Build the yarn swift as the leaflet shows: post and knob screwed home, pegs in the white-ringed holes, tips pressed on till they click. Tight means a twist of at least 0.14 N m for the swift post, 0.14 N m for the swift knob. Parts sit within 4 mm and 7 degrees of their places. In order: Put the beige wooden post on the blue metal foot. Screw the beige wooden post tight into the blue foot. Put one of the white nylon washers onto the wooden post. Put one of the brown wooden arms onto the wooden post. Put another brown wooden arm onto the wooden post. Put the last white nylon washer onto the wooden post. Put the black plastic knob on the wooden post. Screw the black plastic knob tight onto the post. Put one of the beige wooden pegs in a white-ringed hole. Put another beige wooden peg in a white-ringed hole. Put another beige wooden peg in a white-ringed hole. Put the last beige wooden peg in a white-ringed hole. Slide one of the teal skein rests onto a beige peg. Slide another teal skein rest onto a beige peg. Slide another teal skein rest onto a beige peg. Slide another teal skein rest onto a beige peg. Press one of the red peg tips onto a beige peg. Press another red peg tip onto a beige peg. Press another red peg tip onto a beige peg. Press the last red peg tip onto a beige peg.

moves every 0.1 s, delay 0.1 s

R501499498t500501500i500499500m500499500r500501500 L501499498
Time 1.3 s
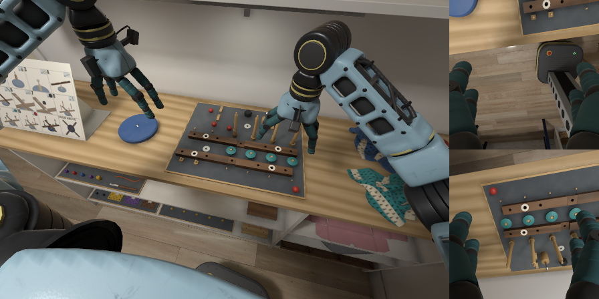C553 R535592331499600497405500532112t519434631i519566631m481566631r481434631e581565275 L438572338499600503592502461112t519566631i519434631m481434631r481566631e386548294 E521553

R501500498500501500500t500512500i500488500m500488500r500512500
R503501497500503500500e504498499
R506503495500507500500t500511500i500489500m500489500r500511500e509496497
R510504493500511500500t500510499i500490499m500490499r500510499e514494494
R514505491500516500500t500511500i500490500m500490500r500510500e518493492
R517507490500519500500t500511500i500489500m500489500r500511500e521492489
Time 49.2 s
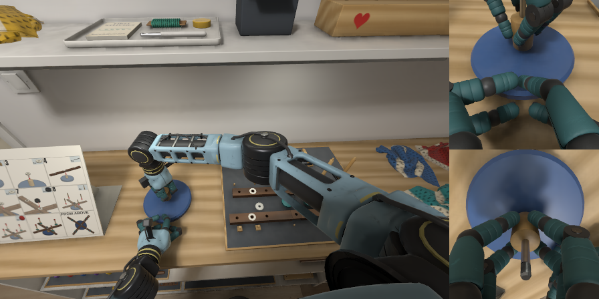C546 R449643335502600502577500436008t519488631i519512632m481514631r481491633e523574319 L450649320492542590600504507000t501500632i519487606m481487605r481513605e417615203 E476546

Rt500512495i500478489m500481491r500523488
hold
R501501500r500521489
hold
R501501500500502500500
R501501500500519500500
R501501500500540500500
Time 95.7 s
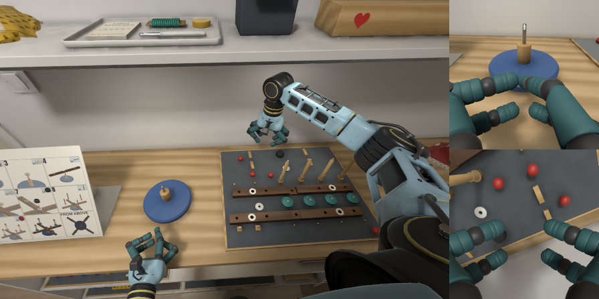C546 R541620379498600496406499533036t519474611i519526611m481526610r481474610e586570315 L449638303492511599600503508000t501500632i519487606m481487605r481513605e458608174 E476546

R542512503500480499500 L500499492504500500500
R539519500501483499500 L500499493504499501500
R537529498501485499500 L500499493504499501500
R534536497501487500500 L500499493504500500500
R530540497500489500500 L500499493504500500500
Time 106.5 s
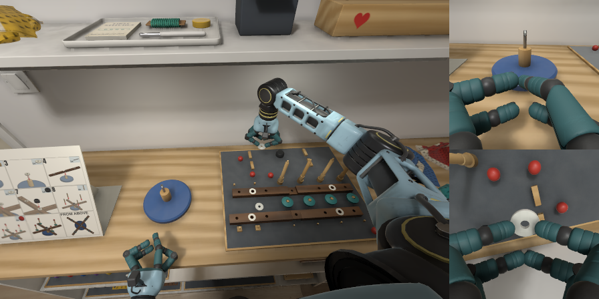C546 R534625381499600497402500519017t519484608i519518608m481506608r481494608e580574317 L449637299491502600600503509000t501500632i519487606m481487605r481513605e460606171 E476546

R448499489500509500500
R448499487500510500500
R448500484500510500500
R448500483501510500500
R448501480501509501500
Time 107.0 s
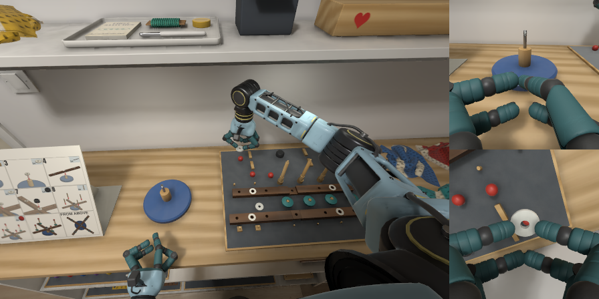C546 R517628375499600496404500529017t519484608i519518608m481506608r481494608e569578319 L450640296490502600599503510000t501500632i519487606m481487605r481513605e462609168 E476546

R447502479500509501500
R447502477500510501500 L500500499
R447502476500510500500
R447502474500510500500t500501500
R447502472500510500500
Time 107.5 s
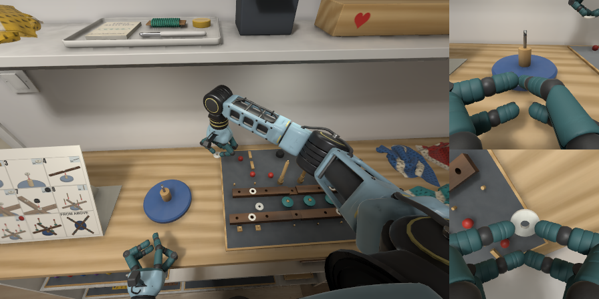C546 R496629367499600497410500543017t519484608i519517608m481506608r481494608e556581320 L450640296490502600599503510000t501500632i519487606m481487605r481513605e463609168 E476546

R448503470500510501500
R447504468501509501500t500502499
R447505466501509501500
R447506466500509500500e460500491
R450506466500509500500i500497499
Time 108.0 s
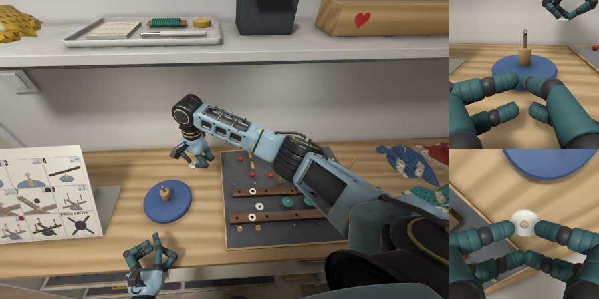C546 R476631356498600497416500554017t519484608i519517608m481506608r481494608e542583318 L450640296490502600599503510000t501500632i519487606m481487605r481513605e463609168 E476546

R456505469500508500500
R466504475500507501500m500496498r500504498
R477503482
R487501489
hold
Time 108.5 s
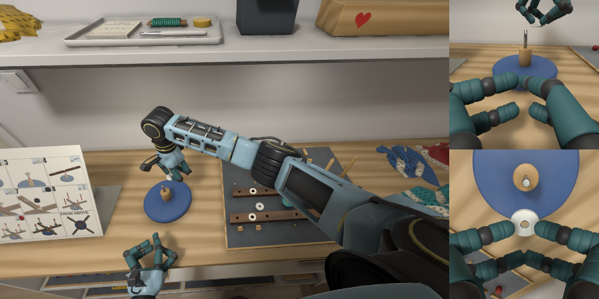C546 R460633345498600497422500562017t519484608i519517608m481506608r481494608e529583314 L450640296490502600599503510000t501500632i519487606m481487605r481513605e463609168 E476546

hold
hold
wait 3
R501500499
R502500499
hold
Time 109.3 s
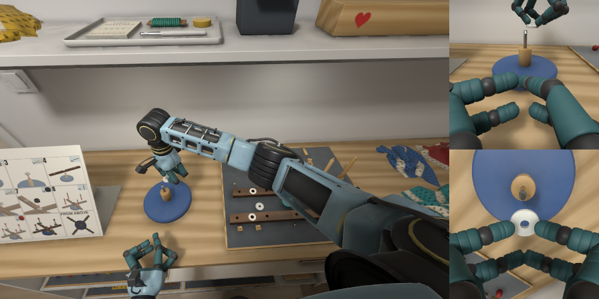C546 R458633344498600497422500563017t519484608i519517608m481506608r481494608e528583314 L450640296490502600599503509000t501500632i519487606m481487605r481513605e463609168 E476546

hold
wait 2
R498500497
R496500494
R493500491
R492500488
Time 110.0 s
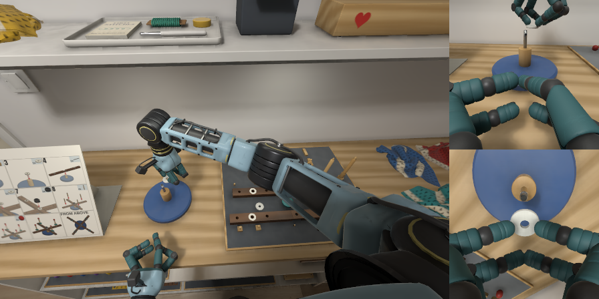C546 R458633343498600497422500563017t519484608i519517608m481506608r481494608e528583313 L450640296490502600599503509000t501500632i519487606m481487605r481513605e463609168 E476546

R492502488
R494503490
R496503494
R498502496
hold
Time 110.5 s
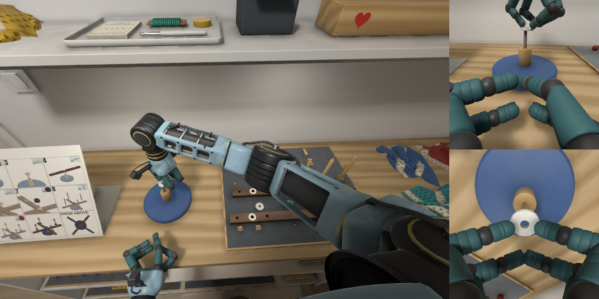C546 R455634340498600497422500563017t519484608i519517608m481506608r481494608e526584312 L450640296490502600599503509000t501500632i519487606m481487605r481513605e463609168 E476546

hold
hold
R500499499
R500498499
R500498498
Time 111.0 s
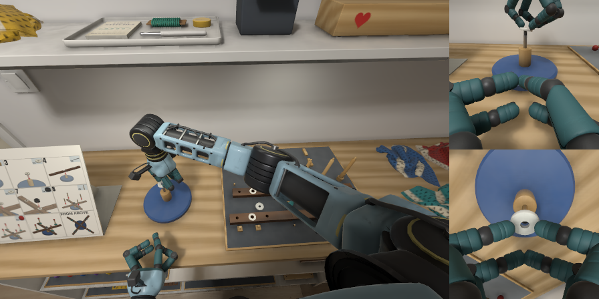C546 R455635339498600497422500563017t519484608i519517608m481506608r481494608e526584312 L450640296490502600599503509000t501500632i519487606m481487605r481513605e463609168 E476546

hold
R500500498
R500501498
R500502499
R500503499
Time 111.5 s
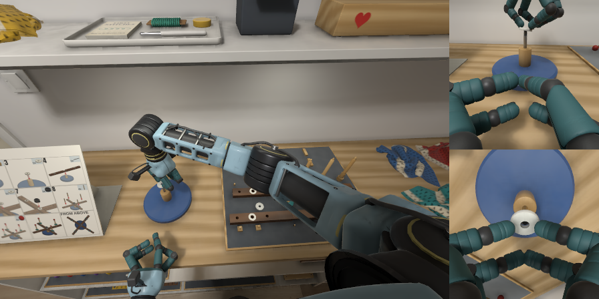C546 R455634339498600497422500563017t519484608i519517608m481506608r481494608e526584312 L450640296490502600599503509000t501500632i519487606m481487605r481513605e463609168 E476546

hold
hold
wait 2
R501500499
R501503499
R501505500
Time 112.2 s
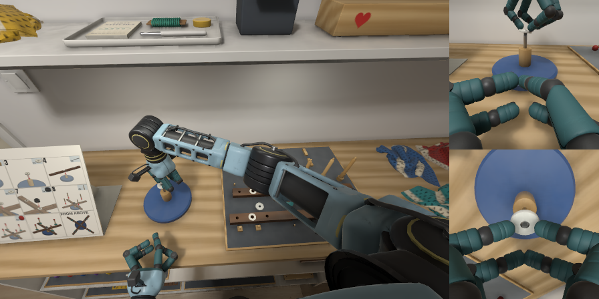C546 R454635339498600497422500563017t519484608i519517608m481506608r481494608e526584312 L450640296490502600599503509000t501500632i519487606m481487605r481513605e463609168 E476546

R501507500
R500507500
R500507499
R501508499
R501508499
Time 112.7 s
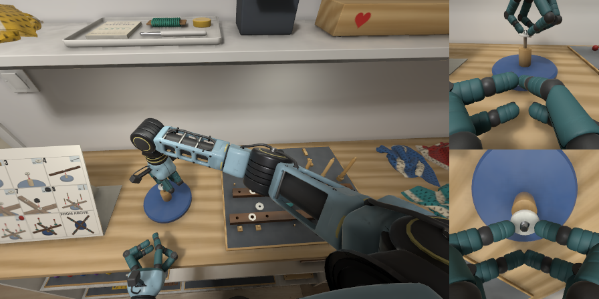C546 R454638339498600497422500563017t519484608i519517608m481506608r481494608e525585311 L450640296490502600599503509000t501500632i519487606m481487605r481513605e463609168 E476546

R501508499
R500507499
R501507499
R501507499
R501508499
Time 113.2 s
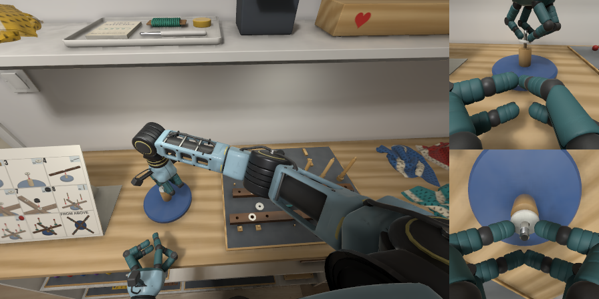C546 R454641339498600497422500563017t519484608i519517608m481506608r481494608e525586311 L450640296490502600599503509000t501500632i519487606m481487605r481513605e463609168 E476546

R500508499t500502500i500496497
R500506499
hold
hold
hold
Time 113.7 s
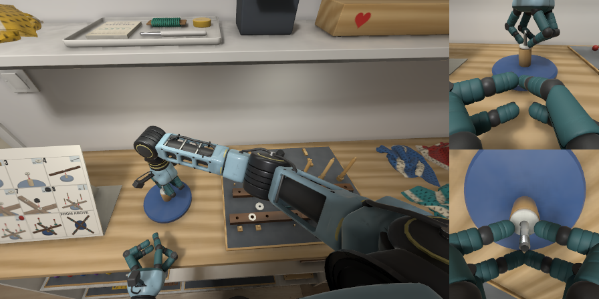C546 R454644339498600497422500563017t519484609i519517608m481506608r481494608e525587310 L450640296490502600599503509000t501500632i519487606m481487605r481513605e463609168 E476546

Ri500497499m500496499r500504499
Rt500497506i500502507m500502507r500498507
Rt500482518i500518520m500521521r500479521
Rt500464522i500538523m500545523r500455523
Rt500456516i500546517m500552516r500448516
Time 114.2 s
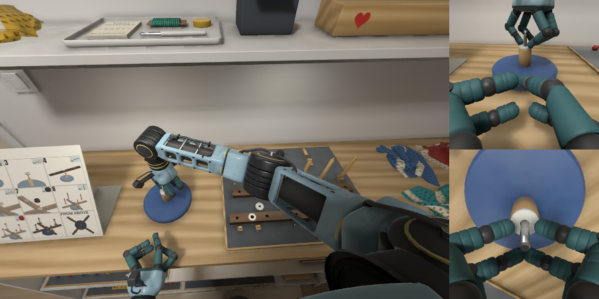C546 R454643339497600497422500563023t519480616i519519614m481509616r481490616e525587310 L450640296490502600599503509000t501500632i519487606m481487605r481513605e463609169 E476546

Rt500469506
hold
Rt500493499i500508499m500513498r500487498
Ri500503500
Rt500504499i500493500m500496499r500504499
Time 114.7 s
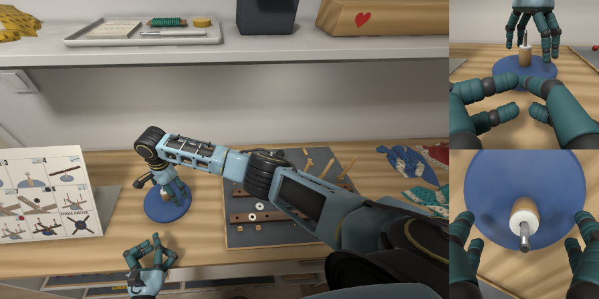C546 R454644339498600497422500563112t519436632i519565631m481561632r481439632e525587310 L450640296490502600599503509000t501500632i519487606m481487605r481513605e463609168 E476546

R501494500501501500500t500511500i500487501m500489500r500511500
R501485500t500512500i500488500
R503470500501502500500t500511500i500489500m500490500r500511500
R505458501500504500500t500511499i500489499m500490499r500510499
R510458501500506500500t500511500i500489500m500490500r500510500
